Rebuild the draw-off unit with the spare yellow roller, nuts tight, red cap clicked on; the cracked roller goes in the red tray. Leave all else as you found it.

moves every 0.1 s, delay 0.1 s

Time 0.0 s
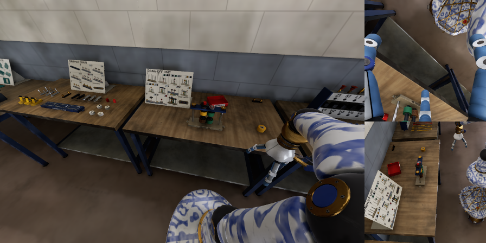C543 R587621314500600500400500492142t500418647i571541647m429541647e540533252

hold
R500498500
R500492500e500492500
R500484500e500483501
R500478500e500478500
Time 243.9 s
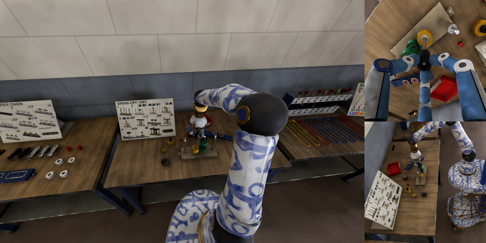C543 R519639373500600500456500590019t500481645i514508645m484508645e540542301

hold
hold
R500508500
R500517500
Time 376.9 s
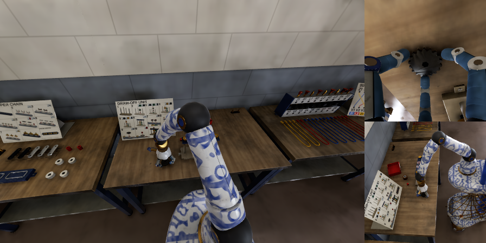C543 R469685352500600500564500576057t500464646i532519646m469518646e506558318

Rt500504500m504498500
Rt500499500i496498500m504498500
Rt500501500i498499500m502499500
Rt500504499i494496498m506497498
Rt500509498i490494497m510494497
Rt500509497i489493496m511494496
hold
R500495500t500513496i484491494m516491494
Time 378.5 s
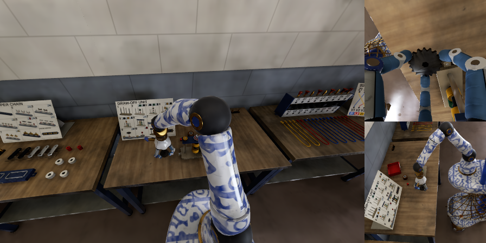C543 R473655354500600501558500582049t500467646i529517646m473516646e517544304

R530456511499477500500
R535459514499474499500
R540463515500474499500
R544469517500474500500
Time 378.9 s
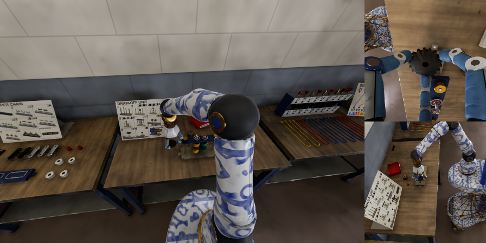C543 R486637359500600500526500597049t500467646i529517646m473516646e526539296

R548476519499473500500
R551484520499473499500
R551492520500475499500
R547497518500477499500
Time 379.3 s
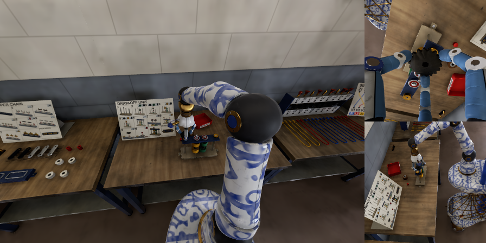C543 R507630367500600500488500599049t500467646i529516646m473516646e533538295

R541499516500480500500e517504508
R529505512500486500500
R516513506500493499500
R505516502500497499500
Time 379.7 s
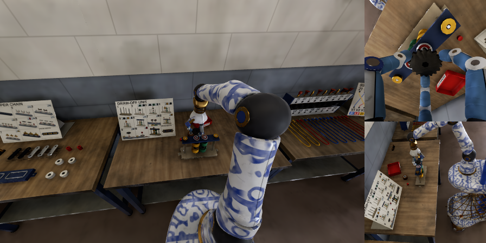C543 R520633372500600500467500594049t500467646i529516646m473516646e538540299

R501513500
R501508500
hold
hold
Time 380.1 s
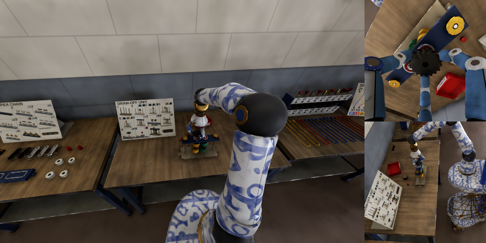C543 R520637373500600500466500594049t500467646i529516646m473516646e539541300

hold
R499501500
R499503500
R499504500
R500503500
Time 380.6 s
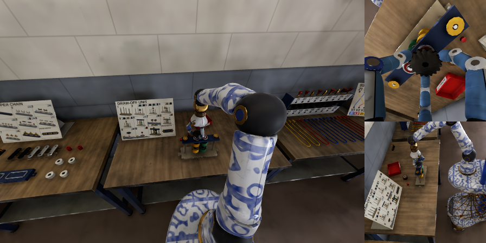C543 R520638373500600500466500594049t500467646i529516646m473516646e539541301

R500503500
R500502500
R500502500
R500502500
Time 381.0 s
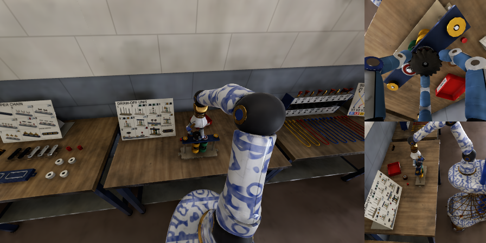C543 R520639373500600500466500594049t500467646i529516646m473516646e539541301

R500502500
R500503500
R500504500
R500505500
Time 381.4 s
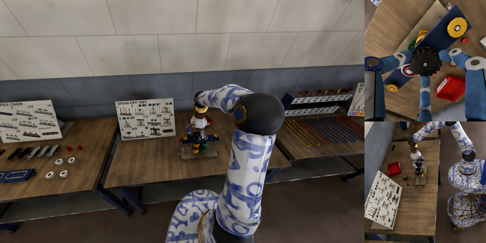C543 R520640373500600500466500594049t500467646i529516646m473516646e539542302

R500504500
R500504499
R500503499
R500502500
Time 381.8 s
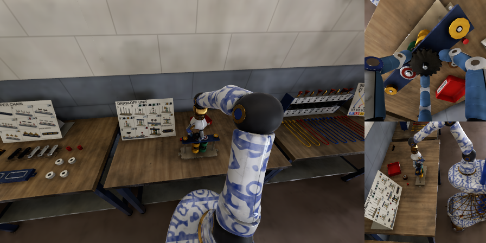C543 R520642372500600500466500594049t500467646i529516646m473516646e539542303

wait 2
Rt500512497i485492495m514491495
R500500500t500504499i495497499m505497499
Rt500499500i501500500m499500500
Rt500499500i501500500m499501500
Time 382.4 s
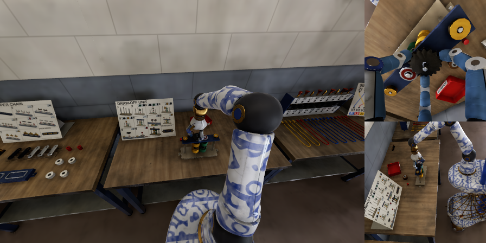C543 R520643373500600500466500594052t500465646i530517646m471516646e539542303

R500501500t500498500i502501500m499501500
Rt500498500i502501500m499501500
Rt500494500i505503500m494504500
Rt500493500i506504500m492505500
hold
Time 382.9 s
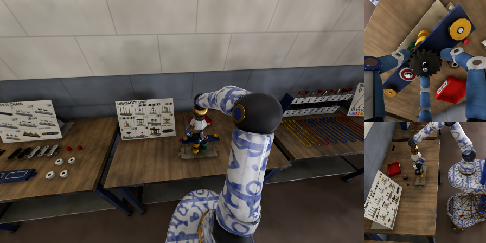C543 R520643373500600500466500594060t500461646i533519646m468518646e539542303

Rm496502500
hold
R500499500
R500498500
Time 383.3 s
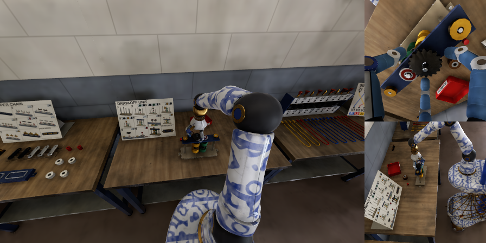C543 R520643373500600500466500594070t500457646i537522646m463521646e539542303

R500497500
R500496500
R500490499
R499484500500499500500
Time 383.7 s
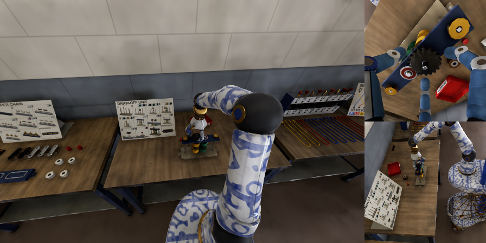C543 R520641372500600500466500594070t500457646i537522646m463521646e539542302

R496476504500497500500
R491473511500493500500
R482481520500486500500
R474493528500480500500
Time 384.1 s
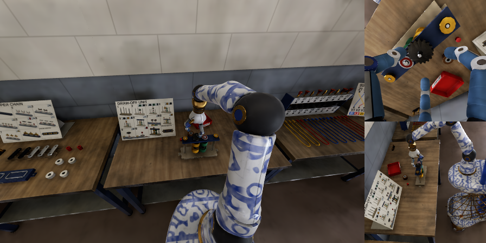C543 R516631377500600500456500590070t500457646i537522646m463521646e538542303

R469505533500476500500
R469514533500474500500
R472524529500473500500
R476532526501473500500
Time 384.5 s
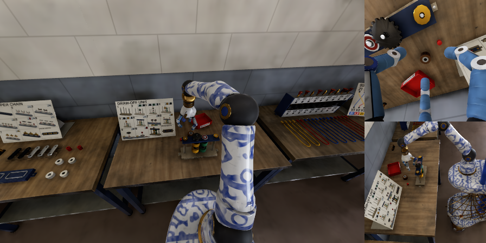C543 R503636390500600499426501568070t500457646i537522646m463521646e534553318

R480534522501476501500
R484531517501480501500
R489523511501486500500
R492515507501491500500
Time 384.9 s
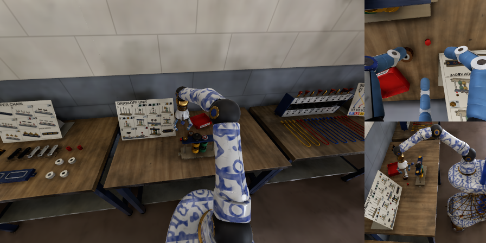C543 R496649398500600499410501543070t500457646i537522646m463521646e532563328

R496507503
hold
R501500500501500500500
hold
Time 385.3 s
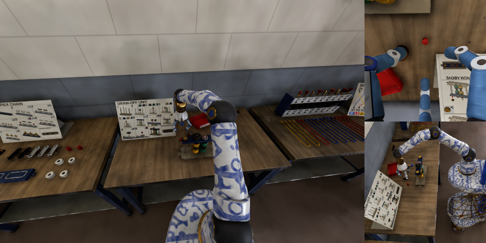C543 R495651399500600500408500539070t500457646i537522646m463521646e531564329

hold
R500499501500507500500t500502500i498499500m502499500
R500499502500515500500t500508500i493496500m507496500
R499501503500525500500t500512500i490494500m510494500
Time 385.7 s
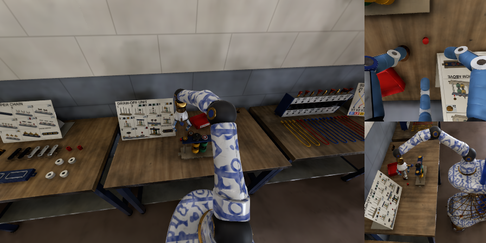C543 R495651399500600500413500549066t500459646i536521646m464520647e530564329

R499502504500531500500t500511500i490494500m510494500
R499506504500528500500t500510500i490494500m510495500
R500513502500520500500t500503499i496497499m505497499
R500522501500510500500t500501500i499500500m501500500
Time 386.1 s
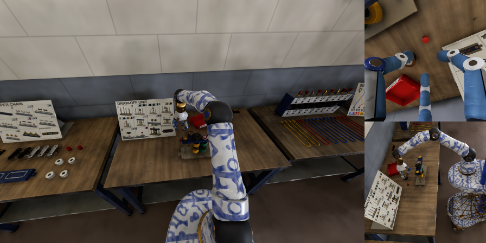C543 R495654400500600500438501578040t500472646i525514646m476514646e527566330

R500530501t500500501i500500501m501500500e503511508
R500534500t500506499i492496498m508495498
R500534500t500501500i499499500m501499500
R500534500t500503499i496498499m503498499
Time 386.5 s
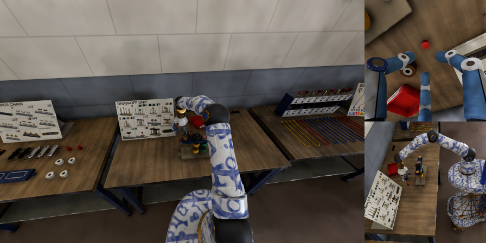C543 R495668401500600499440501580032t500475646i521512645m480512645e528572334

R500534500t500499501i502501501m498501501
R501533500
R500529500
R500522500
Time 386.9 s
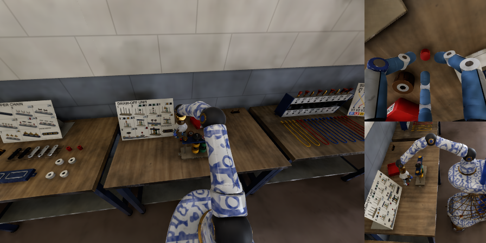C543 R495681401500600499440501580036t500474647i522513646m478513646e527578338

R500515499
R500507499
hold
hold
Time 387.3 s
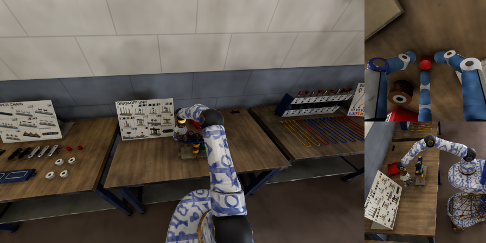C543 R495686400500600500439501580036t500474647i522513646m478513646e526580339

hold
Rt500505500i496498500m504498500
Ri491495500m508495500
Rt500505500m504498500
Rt500505500i496498500m504498500
Rt500505500i497498500m503498500
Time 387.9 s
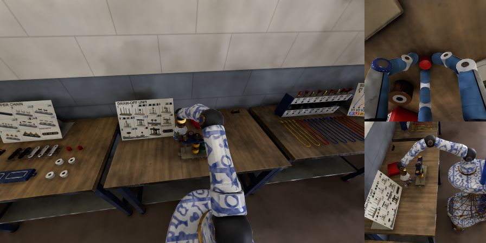C543 R495685400500600500439501580023t500479647i515509646m483510646e526580339

Rt500503498i496498498m505497498
Rt500510495i486492493m515492493
Rt500504499i496497498m505498498
Rt500513495i486492492m514492492
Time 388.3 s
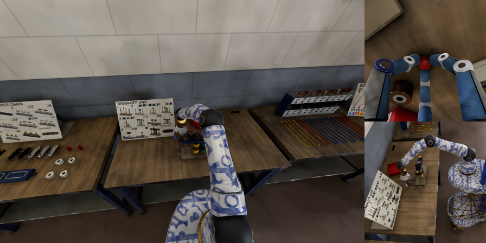C543 R495685400500600500439500580015t500483645i513507646m487507646e526580339

Rt500521489i476486483m524486483
Rt500524486i472484479m527484479
Rt500521488i476485482m525485482
Rt500519489i478486484m523486484
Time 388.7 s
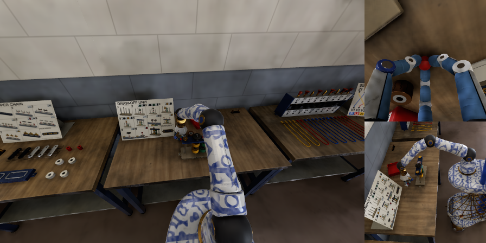C543 R495685400500600500439501580013t500485646i512508645m487507645e526580339

Rt500518490i479486485m522487485
Rm521487486
hold
hold
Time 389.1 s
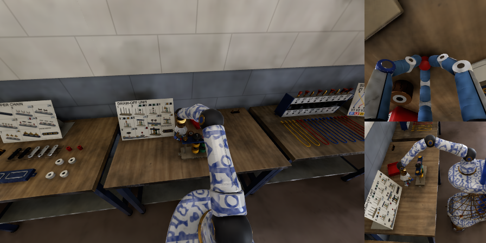C543 R495685400500600500439501580013t500485646i512508645m487507645e526580339

R500492500
R500482500
R500470500
R500462500
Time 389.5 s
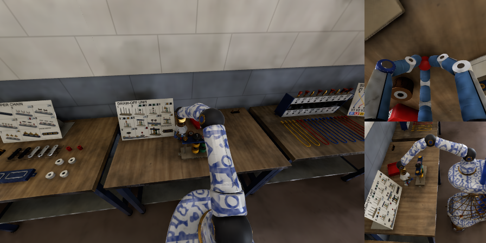C543 R495680400500600500440500580013t500485646i512508645m487507645e527576337

R500457500
R500456499
R501457499
R503458497500499500500i480485485m521488486
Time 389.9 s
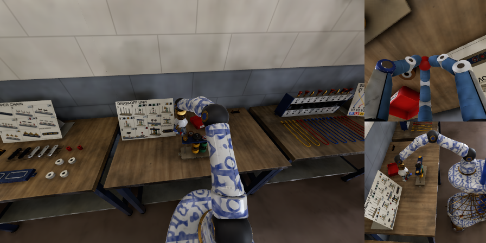C543 R495663400500600500439500580013t500485646i512508645m487507645e528568332

R508458491500495500500
R514459484499490500500
R520461477499486500500
R523463473499484500500
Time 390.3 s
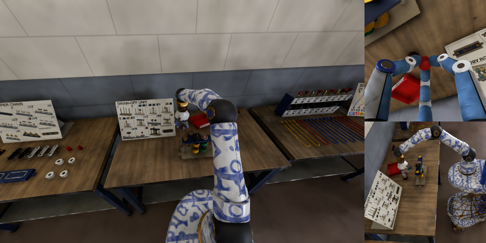C543 R499645396500600500432500573013t500485646i512507645m488507645e532557323

R526466470499482500500
R528471468499482500500
R530481467499482500500e518478465
R529492467499484500500e515482467
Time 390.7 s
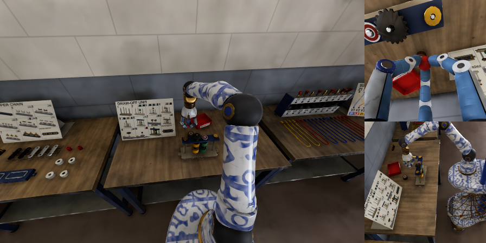C543 R510632383500600501416499554013t500484646i512507645m488507645e540545308

R525501472499487499500m520488487e510486474
R518506479499491499500
R509511489499495500500
R503513496
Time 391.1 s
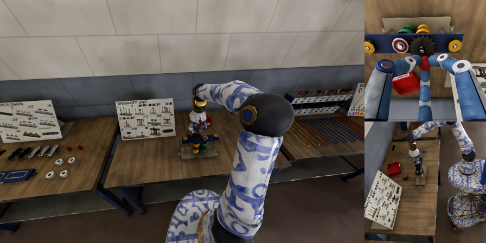C543 R519632373500600501408500539013t500485646i512507645m488507645e543541300

R501508500
R500503500
hold
R500500500
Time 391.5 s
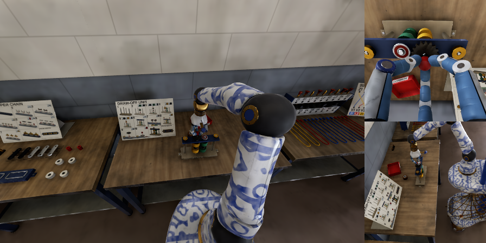C543 R520635372500600500408500538013t500485646i512507645m488507645e543541300

hold
R500501500
R500503500
R500504501
R500505501i481485486m519487488
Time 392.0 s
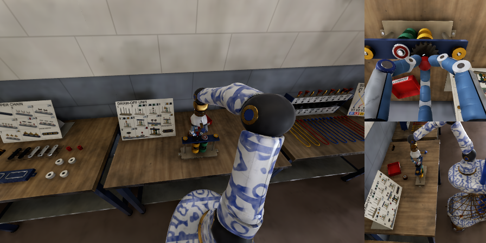C543 R520636372500600500408500538013t500485646i512507645m488507645e543542301

R501505500
R501504499
R500504500
R500503500m518488488
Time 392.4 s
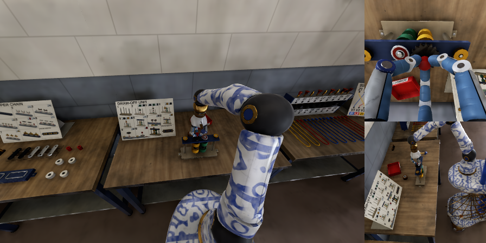C543 R520638372500600500408500538013t500484646i512507645m488507645e543542302

R500502500t500517491i482485487
Ri482486487m517489489
hold
hold
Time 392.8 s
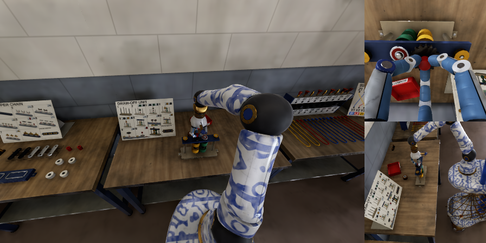C543 R520639372500600500408500538013t500484646i512507645m488507645e543542302

R500501500t500518490i481485486m518488488
R500502500
R500504500
R500504500
R500504500
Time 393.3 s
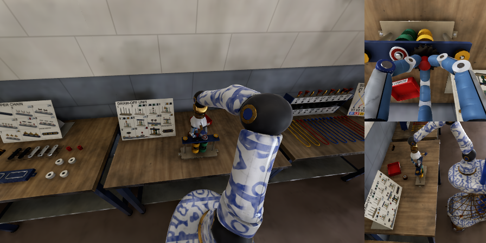C543 R520640373500600500408500538013t500484646i512507645m488507645e543542302

hold
hold
R501501500
R501499500
R500499500
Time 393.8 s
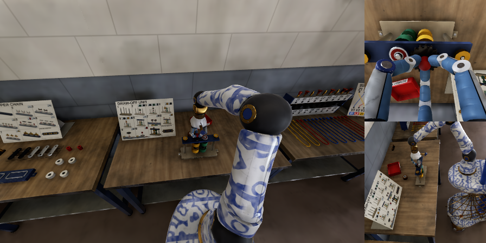C543 R520640373500600500408500538013t500484646i512507645m488507645e543542302

R500498500
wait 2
R501499500t500514493i485488490m514490491
Rt500505498i495496497m505497498
R501500500t500499500i501500500m499500500
Rt500499500i501500500m499501500
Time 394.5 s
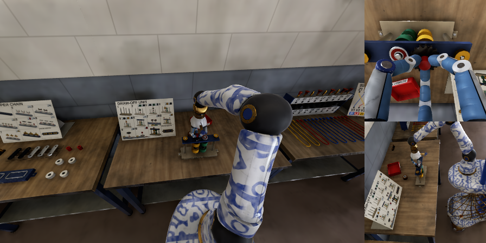C543 R520640373500600500408500538016t500483646i514508646m487508646e543542302

Rt500498500i501500500m498501500
Rt500498500i501501500
Rt500494500i505503500m494503500
Rt500488500i512507500m489506500
Rt500484500i517509500m485509500
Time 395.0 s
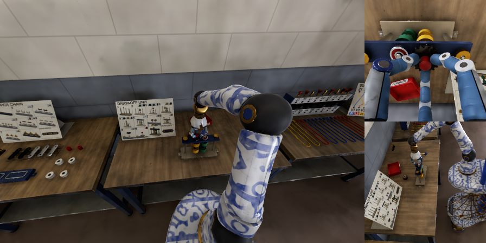C543 R520640373500600500408500538028t500477646i518511646m482511646e543542302

Rt500482501i517510501m483510501
hold
Rt500493500
hold
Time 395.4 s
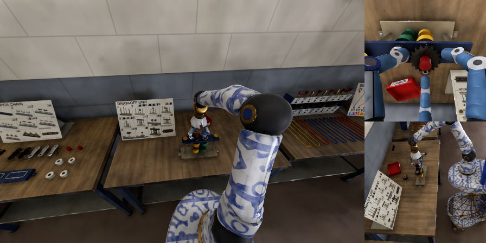C543 R520640373500600500408500538064t500459647i534520647m466520647e543542302

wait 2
R500499500
hold
R500498500
R500496500
R500490500
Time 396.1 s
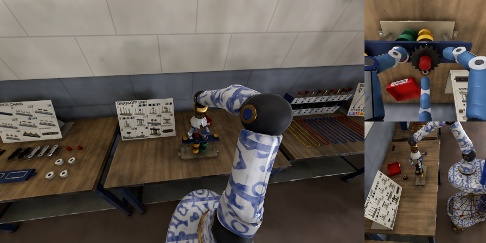C543 R520639373500600500408500538066t500459646i535520647m465520647e543542302

R500483501
R499476507500501500500
R498475516500503500500
R496486529500506500500
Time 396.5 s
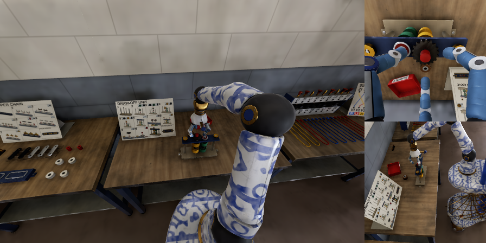C543 R520631375500600500408500540066t500459646i535520647m465520647e542542302

R495501540500508500500
R495512547500510500500
R495520548500511500500
R494528543501511500500
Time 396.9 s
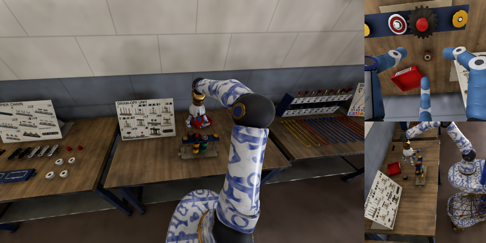C543 R518632391500600499414500551066t500459646i535521647m465520647e541553318

R494534539501511500500
R496535533501510500500
R497532527501508500500
R498524519501506500500
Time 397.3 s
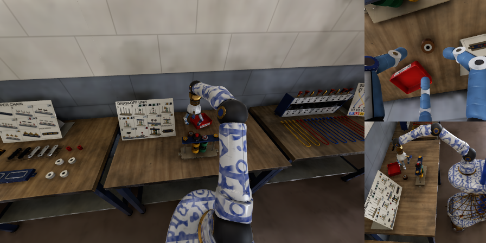C543 R516645407500600499422501563066t500459646i535521647m465520647e538568332

R499516513501504500500
R499508507
hold
hold
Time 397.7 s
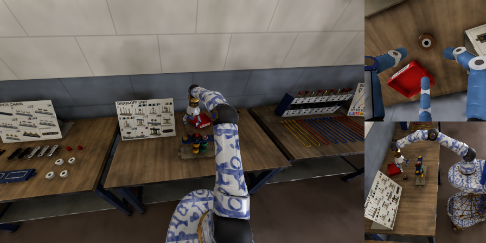C543 R515651412500600499425500567066t500459646i535521647m465520647e536572335

hold
R500508500t500495500i505503500m495503500
R500519501t500493500i506503500m493504500
R499533503i506503500
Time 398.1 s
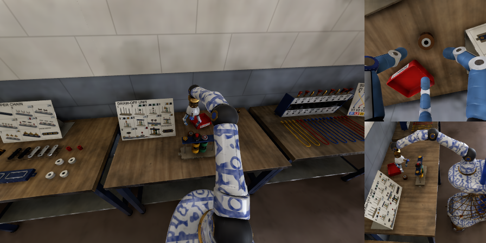C543 R515653412500600499425500567070t500457646i537522647m463521647e536574336

R499542504501500500500
R499546503
R500543502
R500536501
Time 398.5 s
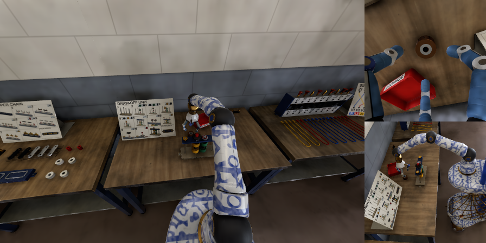C543 R515671413500600500425500567080t500452646i541524647m458524647e536582340

R500530501
R500521500
R500514500
Re503504501
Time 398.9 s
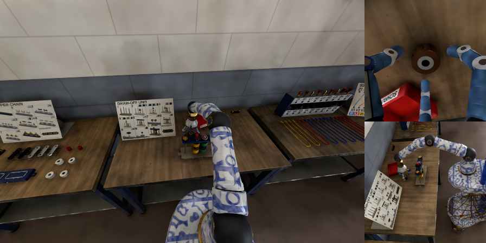C543 R515682413500600500425500566080t500452646i541524647m458524647e536587342

R500502500
hold
hold
Rt500503500i497499500m502498500
Rt500505500i496498500m504497500
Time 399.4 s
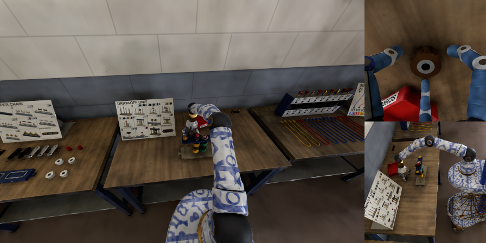C543 R515683413500600500425500566080t500452646i541524647m458524647e536587342

Ri496498500
Rt500505500i496497500m504498500
Rt500505500i496497500m505498500
Rt500505500i495497500m505498500
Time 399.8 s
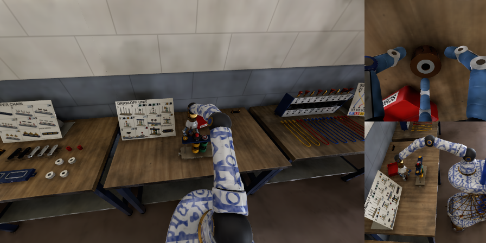C543 R515683413500600500425500566068t500459647i537521647m463521647e536587342

Rt500505500i495497500m505498500
Rt500505500i495497500m505497500
Rt500505500i495497500m505497500
Rt500505500i495497500m505497500
